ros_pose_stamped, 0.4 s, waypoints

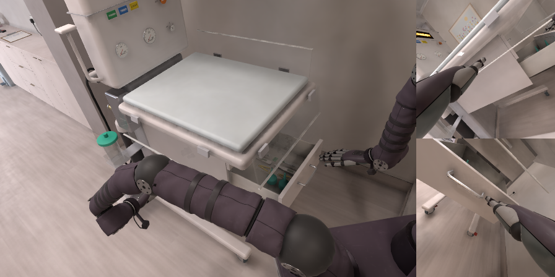R 547 -212 651, 5 4 -100, 79 61 7, 32, tips 61 119 83, 27 160 110, 4 171 117, -18 161 111, -41 136 96. L 509 574 757, 46 -30 -84, -70 46 -55, 30, tips 61 -119 83, 27 -157 113, 4 -171 116, -18 -161 111, -41 -134 100. Camera -196 342 1628, 76 1 -65, -10 -99 -13
right_pose: {position: {x: 0.5471, y: -0.2116, z: 0.6506}, orientation: {x: 0.440, y: 0.897, z: 0.031, w: 0.016}}
right_gripper: {position: 0.0317}
right_thumb: {thumb_x: 0.0609, thumb_y: 0.1185, thumb_z: 0.0830}
right_index: {index_x: 0.0269, index_y: 0.1596, index_z: 0.1101}
right_middle: {middle_x: 0.0037, middle_y: 0.1708, middle_z: 0.1166}
right_ring: {ring_x: -0.0182, ring_y: 0.1608, ring_z: 0.1110}
right_little: {little_x: -0.0412, little_y: 0.1359, little_z: 0.0959}
left_pose: {position: {x: 0.5094, y: 0.5736, z: 0.7570}, orientation: {x: -0.455, y: 0.843, z: -0.252, w: 0.134}}
left_gripper: {position: 0.0304}
left_thumb: {thumb_x: 0.0612, thumb_y: -0.1186, thumb_z: 0.0825}
left_index: {index_x: 0.0266, index_y: -0.1572, index_z: 0.1131}
left_middle: {middle_x: 0.0038, middle_y: -0.1708, middle_z: 0.1162}
left_ring: {ring_x: -0.0182, ring_y: -0.1609, ring_z: 0.1110}
left_little: {little_x: -0.0405, little_y: -0.1336, little_z: 0.0996}

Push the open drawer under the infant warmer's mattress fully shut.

right_pose: {position: {x: 0.5561, y: -0.2024, z: 0.6506}, orientation: {x: 0.440, y: 0.898, z: 0.028, w: 0.014}}
right_gripper: {position: 0.0321}
right_thumb: {thumb_x: 0.0610, thumb_y: 0.1189, thumb_z: 0.0830}
right_index: {index_x: 0.0269, index_y: 0.1591, index_z: 0.1106}
right_ring: {ring_x: -0.0180, ring_y: 0.1610, ring_z: 0.1109}
left_pose: {position: {x: 0.5113, y: 0.5714, z: 0.7470}, orientation: {x: -0.453, y: 0.840, z: -0.263, w: 0.140}}
left_gripper: {position: 0.0315}
left_thumb: {thumb_x: 0.0612, thumb_y: -0.1182, thumb_z: 0.0828}
left_index: {index_x: 0.0273, index_y: -0.1598, index_z: 0.1098}
left_middle: {middle_x: 0.0038, middle_y: -0.1703, middle_z: 0.1167}
left_ring: {ring_x: -0.0180, ring_y: -0.1610, ring_z: 0.1109}
left_little: {little_x: -0.0412, little_y: -0.1364, little_z: 0.0960}
